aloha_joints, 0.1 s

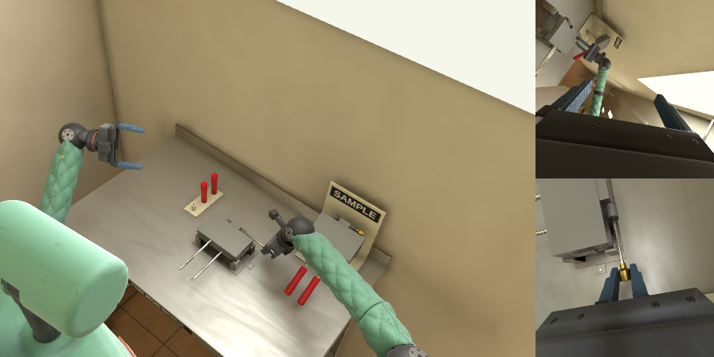R joints 70 33 -90 97 -95 55 -29, 763 27 57, 0 48 -88, 100 -1 0, 20. L joints 9 24 31 112 -72 86 64, 642 460 320, 45 -89 0, 35 18 92, 110. Torso joints 800. Camera -50 -414 1348, 60 35 -72, 59 -80 10
[0.150, 0.423, 0.548, 1.962, -1.260, 1.509, 1.117, 1.00, 1.216, 0.575, -1.572, 1.686, -1.655, 0.961, -0.513, 0.18, 0.800]

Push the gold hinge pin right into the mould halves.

[0.150, 0.423, 0.549, 1.962, -1.260, 1.509, 1.117, 1.00, 1.216, 0.567, -1.572, 1.683, -1.657, 0.961, -0.509, 0.00, 0.800]
